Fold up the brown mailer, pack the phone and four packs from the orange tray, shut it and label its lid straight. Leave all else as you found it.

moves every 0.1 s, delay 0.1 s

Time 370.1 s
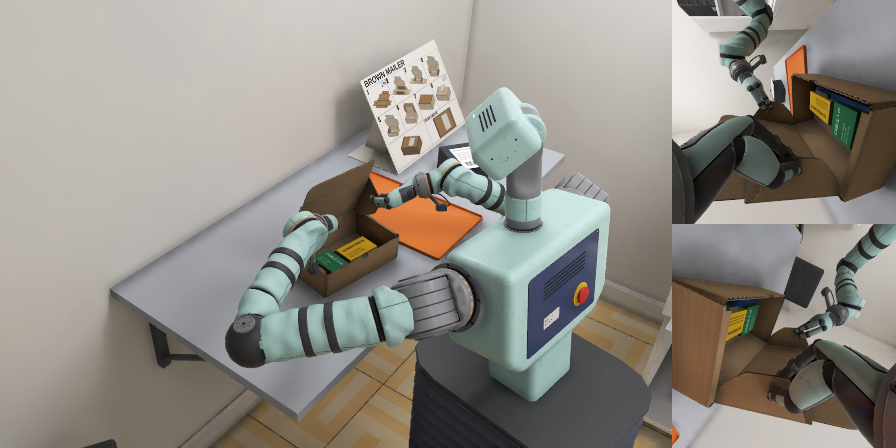C536 R521742597427539556437494422000t513526603i517536603m504536604e632755596 L486742566461564566419510442000t515474604i518464603m504465604e461721456

R505510495507500508500 L506507494508500507500
R505512494509500509500 L506510494509500509500
R505514494510500509500 L507512494510500510500t502470486i496521486m501509494
R504513495509500509500 L506510495510500509500
R504511497507500507500 L505507496508500507500
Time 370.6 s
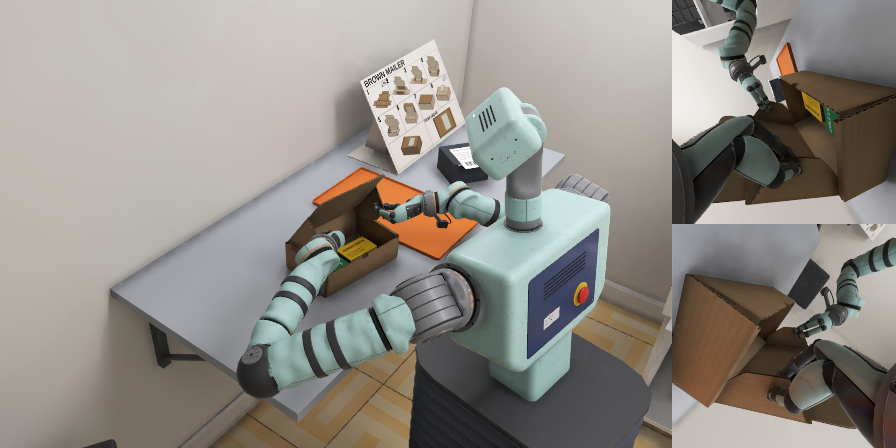C536 R523747595422518561438497422000t513526604i517536603m504536604e639762586 L488747563452546575418507443000t515474604i518464603m504465604e466734449

R506506502504500504500 L503503498
R508503506i497480487m501490493
L501499500
R503501502
Rt505529487m501488492
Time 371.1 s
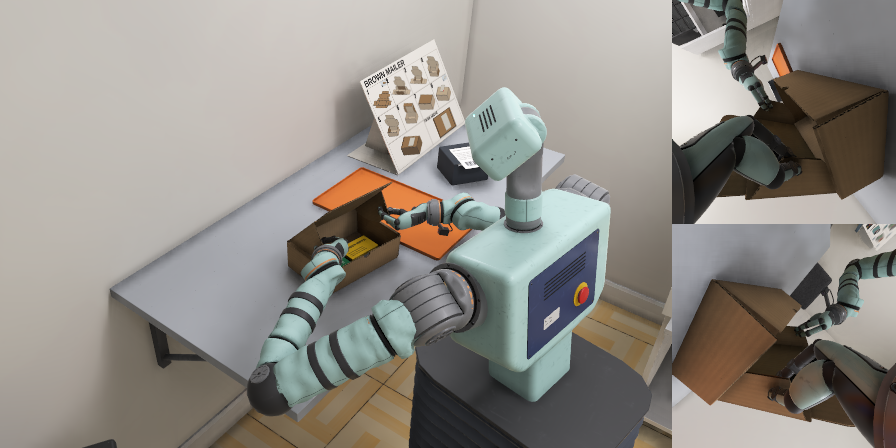C536 R526749595421508561438498421000t512527603i517536603m504537605e644762584 L489749562449537578418506444000t515473604i517464603m504464604e470740447

R501499500t505530486i497484490m501490494 Lt502471486i498513491m501507494
Rt506525487i499489492m500496495 Lt505474487i498511493m500502497
Ri499489492 Li498512492
hold
Rt506523488 Lm500505496
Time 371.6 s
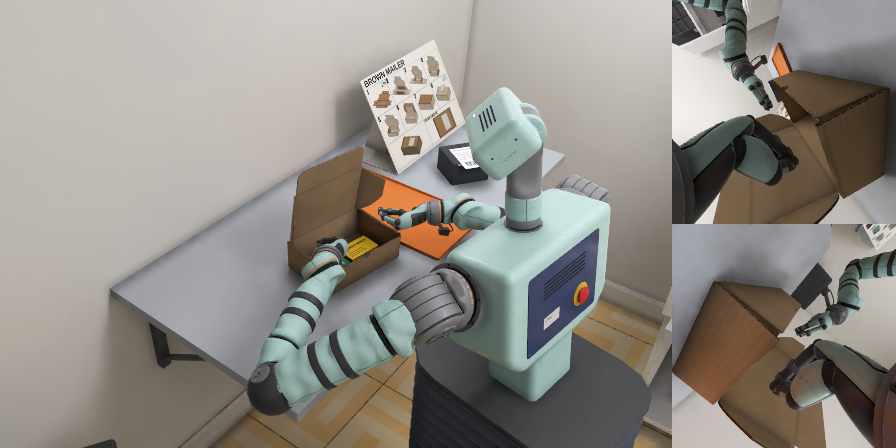C536 R526750596422508561438498421000t510535601i517534602m505538604e645762584 L489749562449537578418506444000t511465601i517465603m504464603e470740447

R502495500498500498500t505517492i499493496m499495496 L499496499499501499500t504484492i499508495m500501498
R504490502495499496500t503498500i501512503m499509501 L497492497497502496500t503502500i500491502m500485503
R506485504491497493500t503480503i501529504m499523502 L496488495494503492500t502520503i502471504m499477503
R508481506488496491500t502475503i501530502m499525501e502473527 L494485495492504490500t501524503i501476502m500476502
R509479506486496490500i500521500m499518500e503467529 L493483494491504489500i500479500m499484500
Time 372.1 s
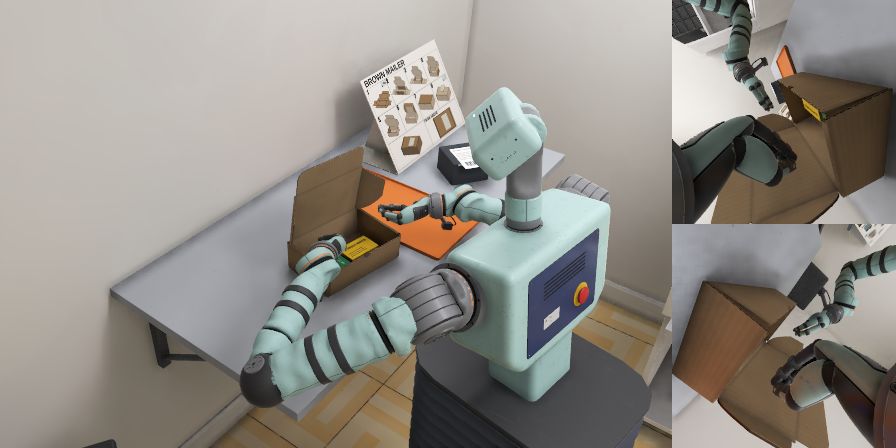C536 R527746597421518559440496420003t512532602i518546605m504549605e645757589 L488747561454544577417508446004t512469602i518454605m504451605e466732446

R510477506486496490500m500509500e504460531 L492481493491504488500m500490500
R509478506486496489500e503456529 L492481493490505488500t500504500
R508479507485496489500e502457525 L490481493490504488500m500497500
R500487512488496492500e495470517 L490481494491504487500
R489498518492497495500e485488511 L491484496491505487500
